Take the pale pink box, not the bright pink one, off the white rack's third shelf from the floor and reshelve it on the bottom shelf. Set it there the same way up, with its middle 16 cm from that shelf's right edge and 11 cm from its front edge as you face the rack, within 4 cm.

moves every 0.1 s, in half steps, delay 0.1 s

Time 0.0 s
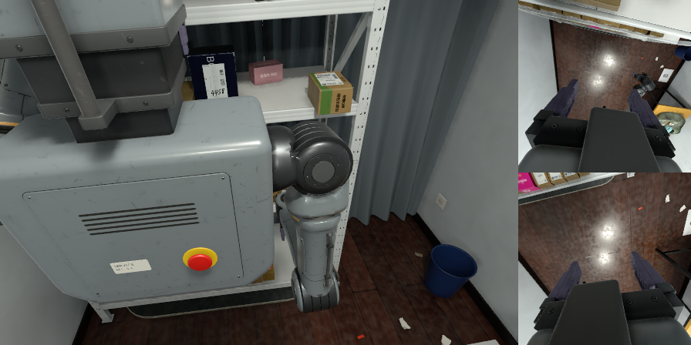C537 R524711428500600501599500511094e525653341 L433552457501600499599499512094e415501384

hold
B499499502
B498495508
B495489516
B493483525
B491478533
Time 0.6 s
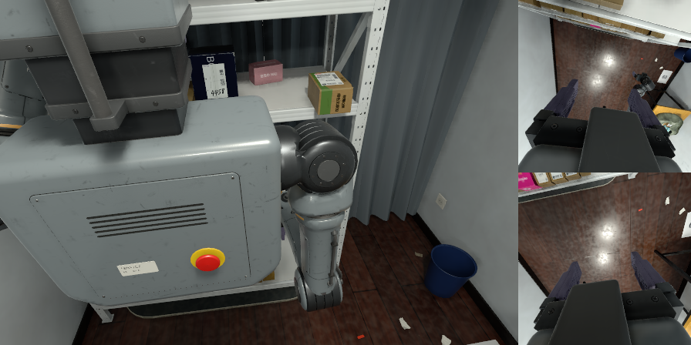C537 R524711429500600501599500516094e529653343 L432552454501600499599499516094e417501380

B489473540
B487468547
B485464554
B484460560
B483456564
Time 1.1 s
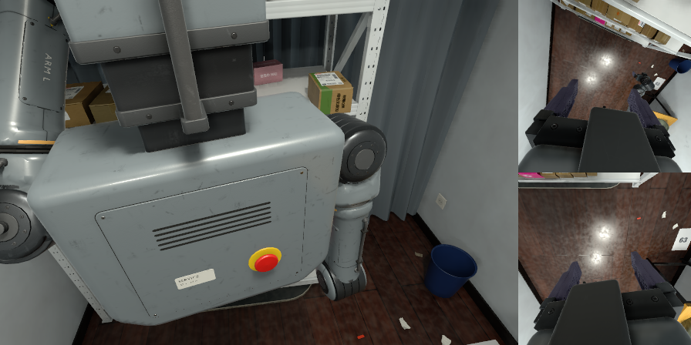C537 R524711435500600500594500534094e545653352 L428552442501600500594499535094e427501367

B482453569
B481450574
B481448577
B480446579
B480445581
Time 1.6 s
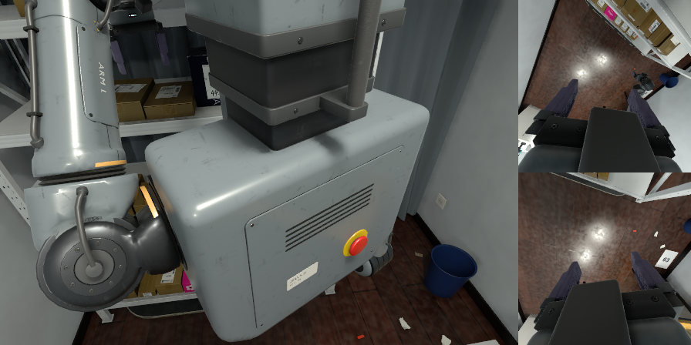C537 R521711444500600500581500559094e565653370 L428552424501600500580499560094e448501351

B480445582
B480445581
B479445580
B480446579
B481449576
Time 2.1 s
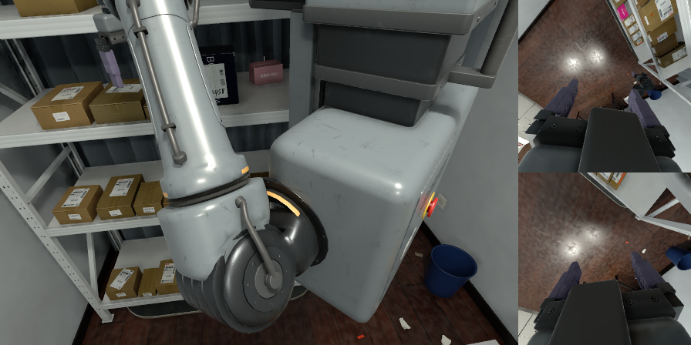C537 R516711453500600500559500581094e580653395 L433552405501600500558499581094e475501342

B482451572
B482454568
B483457564
B485461558
B486465552
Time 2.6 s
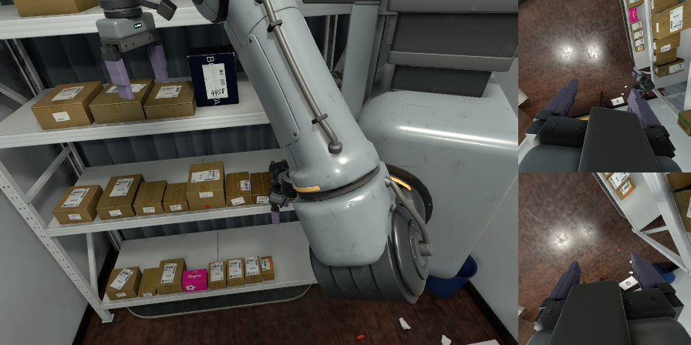C537 R509711458500600500536500593094e586653419 L441552391501600501536499593094e498501340

B487470545
B489475538
B492480531
B494485523
B496490515
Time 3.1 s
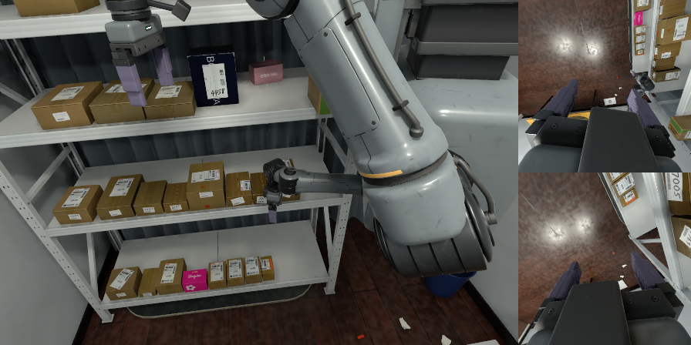C537 R505711461499600500523500597094e587653432 L447552384501600501522499597094e510501342

hold
hold
hold
hold
hold
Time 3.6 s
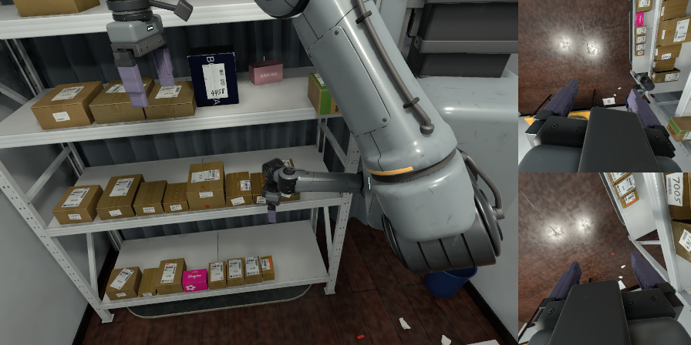C537 R505711460499600500522500598094e587653432 L448552384501600501521499598094e511501342

hold
R493494504503498505500
R483486506504494511500
R471474508508490517500
R459462511511488522500
R450446515514484528500
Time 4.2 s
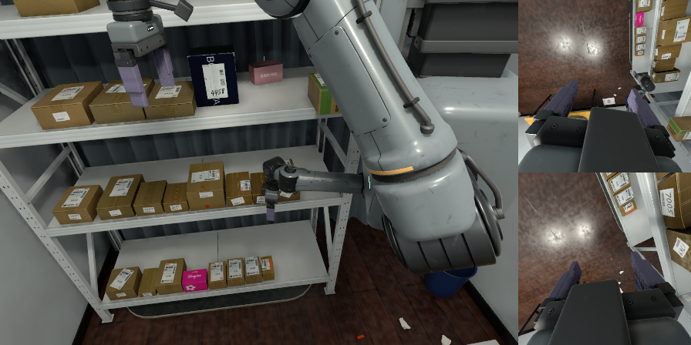C537 R500707462489599504517498599094e587653429 L448552384501600501521499598094e511501342

R442430515515482530500
R438416515514484528500
R436408516514484528500
R437404511512484526500
R442402504509484523500
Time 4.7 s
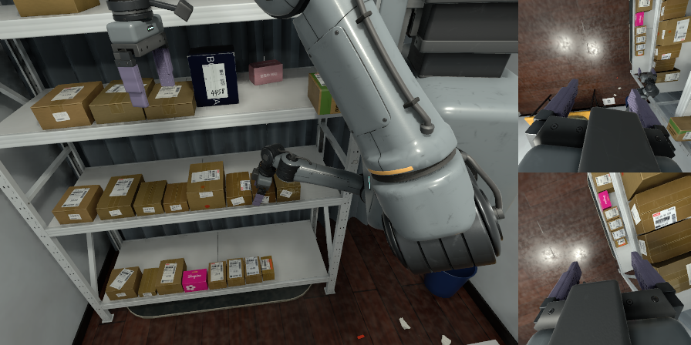C537 R484685466462592513503487599094e583653426 L448552384501600501521499598094e511501342

R443398502507486523500
R447398499505488522500
R450400494504490520500
R454398496504492520500
R460396496502494518500e446496516
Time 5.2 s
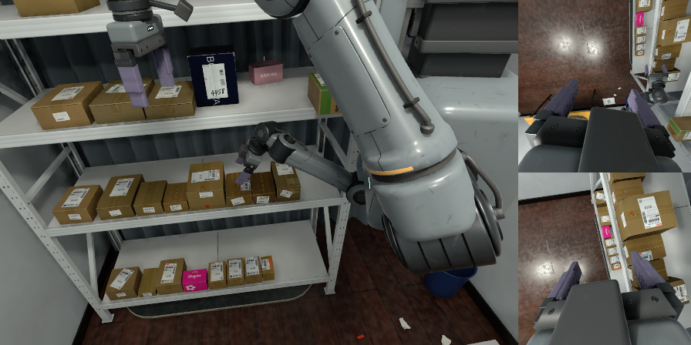C537 R469657466443582512494481598094e571653428 L448552384501600501521499598094e511501342

R463394500500496518500e438492517
R467392509498498519500
R475392518496502519500
R494402538496508519500e442484515
R513414561496512517500
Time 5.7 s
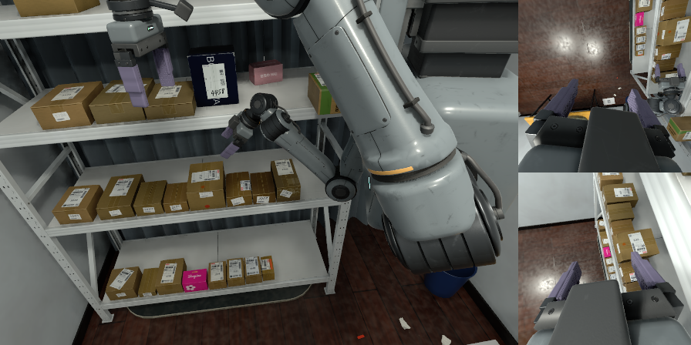C537 R460628469430570511496482598094e554650433 L448552384501600501521499598094e511501343

R527428578499514515500
R533440587503514512500
R540452592504516509500
R545458595506516509500e476488532
R548462598508516507500
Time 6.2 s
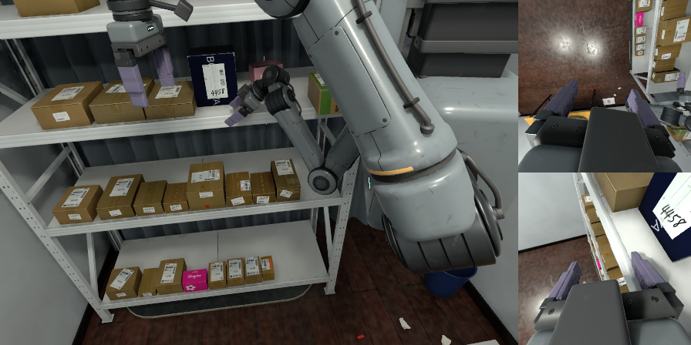C537 R469611491424561521512481598094e544646438 L448552384501600501521499598094e511501343

R544466599507514505500
R542470599507514505500
R541472597505514503500
R540476600505514503500
R536480603502512502500
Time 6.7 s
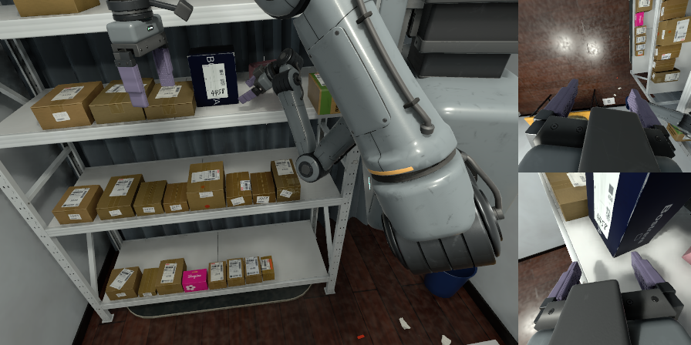C537 R481602519424556534525477594094e535639448 L448552384501600501521499598094e511501343

R529484604500510502500
R519482608500510500500
R509484607496506501500
R500486604494502501500
R487486603492498500500
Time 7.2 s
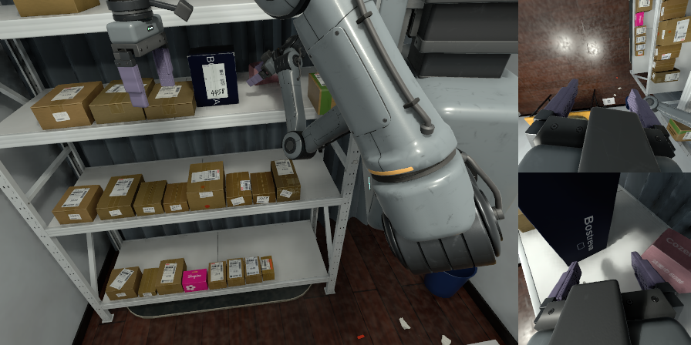C537 R487597548426555538532479592094e524625464 L448552384501600501521499598094e511501343

R477486603490494500500
R464484600490488500500
R454482592488484501500
R449478578487476499500
R448476564489470498500
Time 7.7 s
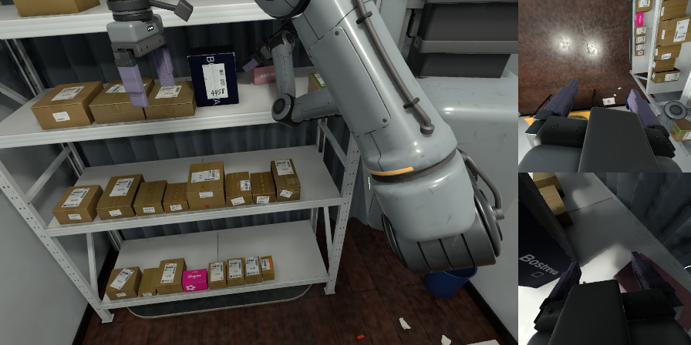C537 R478593574422558523521490597094e519598485 L448552384501600501521499598094e511501343

R458480544492466500500
R474486524494464499500
R498494509495464497500
R516504501495464495500
R538518496497468495500
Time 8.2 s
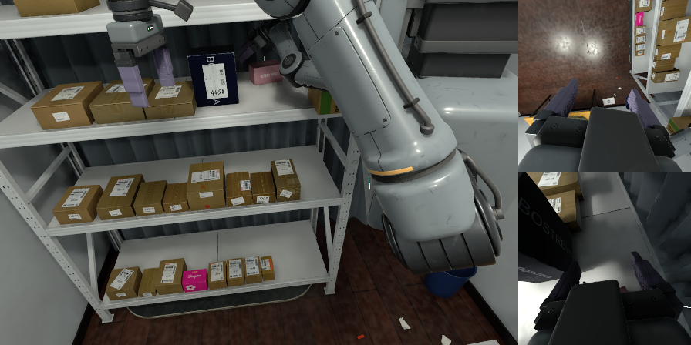C537 R471589583421560491487497599094e532574502 L448552384501600501521499598094e511501343

R552524493499472494500
R546522494501480494500
R535514501501488494500
R518508500
hold
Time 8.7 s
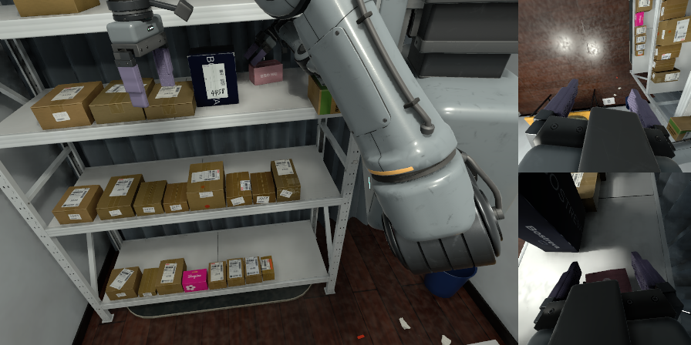C537 R482594582427564476468500595094e541571507 L448552384501600501521499598094e511501343

hold
hold
hold
R498506500499498496500
R498514500500496492500
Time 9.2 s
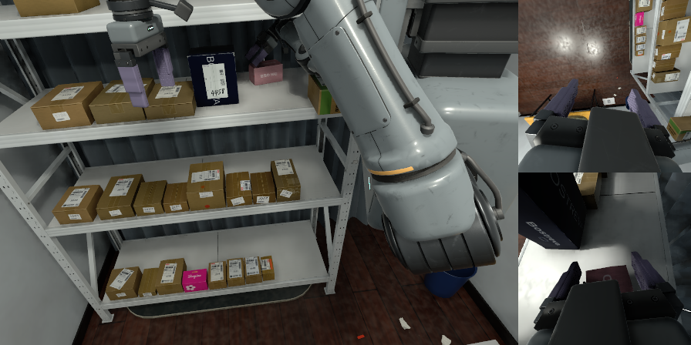C537 R482595582428565475467500594094e542570508 L448552384501600501521499598094e511501343

R502520502
R506526501498500502500
R509528502497500507500
R509526504498500509500
R511524506498500509500
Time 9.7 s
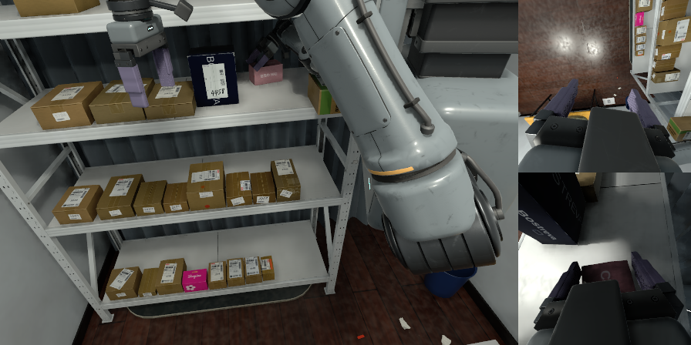C537 R484601582427563473466501594094e544573508 L448552384501600501521499598094e511501343

R511526504496500509500
R511520504498500509500
R509512502499500506500
R504506501498500502500
hold
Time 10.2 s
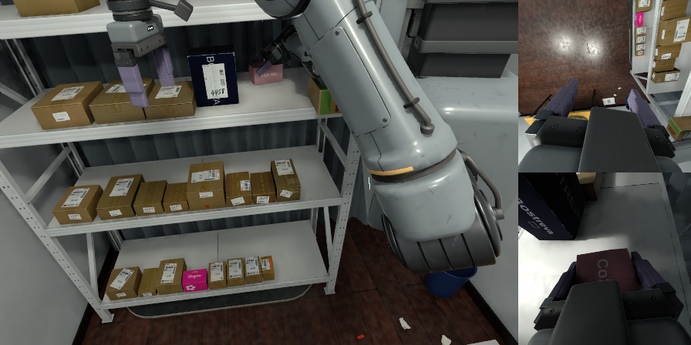C537 R486606583424558472466501594094e547575509 L448552384501600501521499598094e511501343

hold
R500500500500500500460
R500500500500500500460
R500500500500500500460
R500500500500500500460
R500500500500500500490
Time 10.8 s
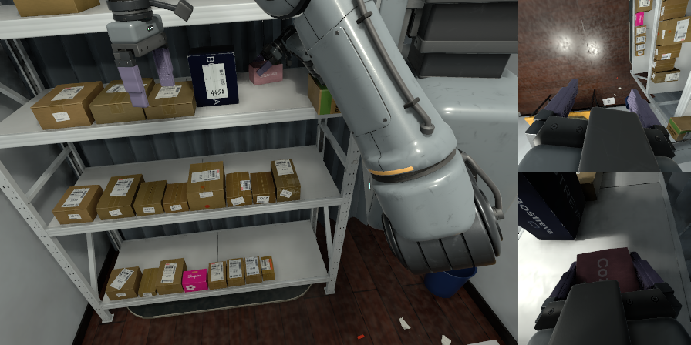C537 R486606583424558472466501594091e547575510 L448552384501600501521499598094e511501343

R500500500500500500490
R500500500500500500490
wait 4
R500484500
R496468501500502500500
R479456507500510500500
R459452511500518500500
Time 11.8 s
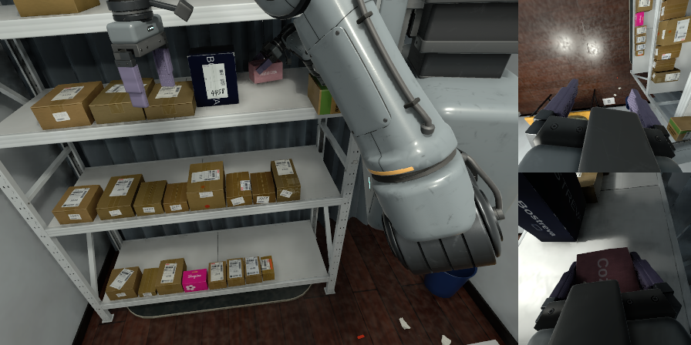C537 R485601583423558473468501595091e545573509 L448552384501600501521499598094e511501343

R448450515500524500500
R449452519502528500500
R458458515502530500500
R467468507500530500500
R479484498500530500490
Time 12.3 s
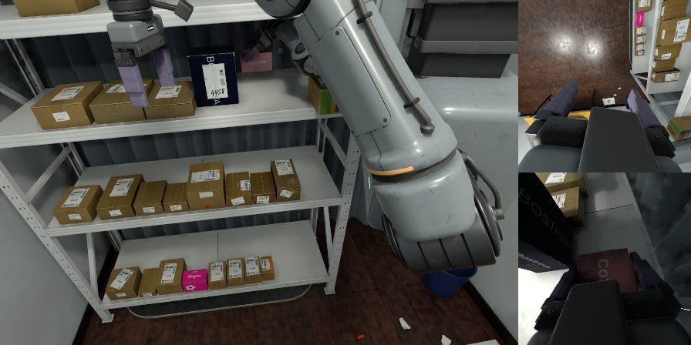C537 R473589587419559493492500600081e533573502 L448552384501600501521499598094e511501343

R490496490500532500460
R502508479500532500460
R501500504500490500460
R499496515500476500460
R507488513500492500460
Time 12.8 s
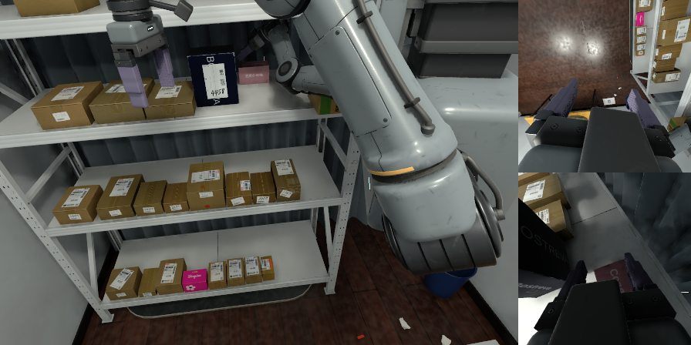C537 R471587587419558503504501600057e528577499 L448552383501600501521499598094e511501343

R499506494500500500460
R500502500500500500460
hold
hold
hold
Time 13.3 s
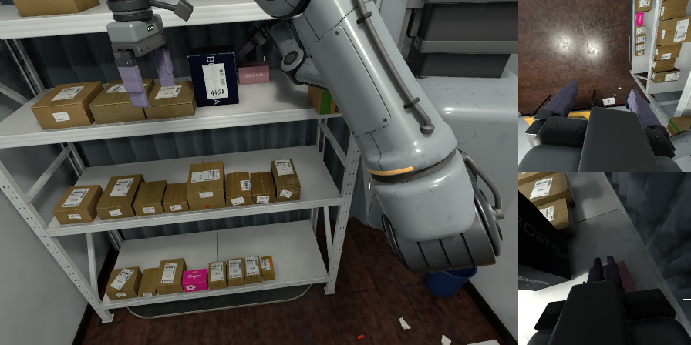C537 R471587587419559502504501600000e528577499 L448552384501600501521499598094e511501343

R500504502500496502540
R501510504500492502540
R501514506500492502540
R501514506500492502540
R501514504500492502540
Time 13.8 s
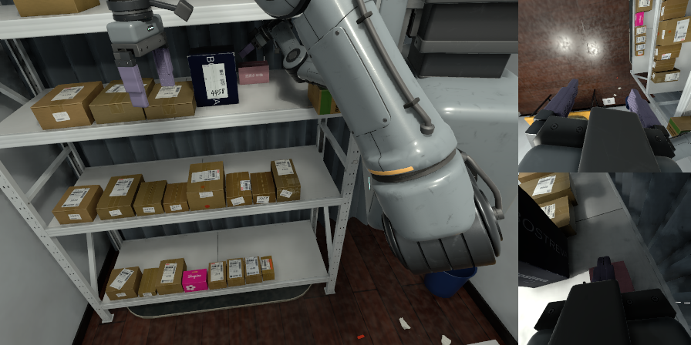C537 R471590588418558498498500600013e531575501 L448552384501600501521499598094e511501343

R501512504500492502540
R501512504500492502540
R503512503500494502540
R502508502500496500530
hold
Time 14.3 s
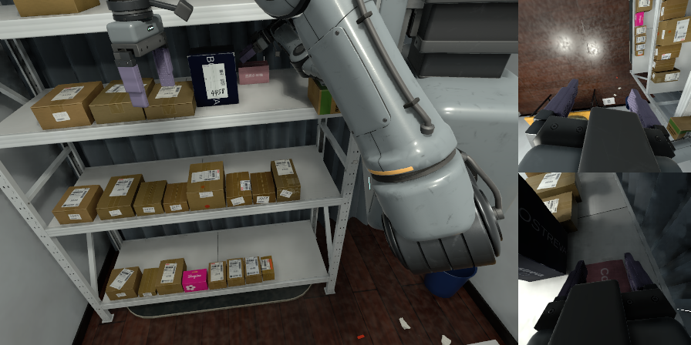C537 R472593589418556493491500600085e536573505 L448552384501600501521499598094e511501343

hold
hold
hold
R497506497
R494514493
R494524493
